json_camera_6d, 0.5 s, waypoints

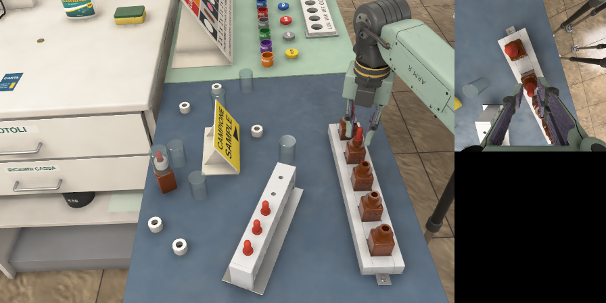R 273 -44 865, 8 70 71, 92 23 -33, 26. Base. Camera 715, -8 -70 -71
{"arm": {"position": [0.273, -0.044, 0.865], "rotation": [0.395, -0.676, 0.622, 0.916, 0.232, -0.329], "gripper": 0.026}, "base": [0.000, 0.000, 0.000]}

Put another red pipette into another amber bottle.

{"arm": {"position": [0.270, -0.060, 0.849], "rotation": [0.395, -0.676, 0.622, 0.916, 0.232, -0.328], "gripper": 0.026}, "base": [0.000, 0.000, 0.000]}
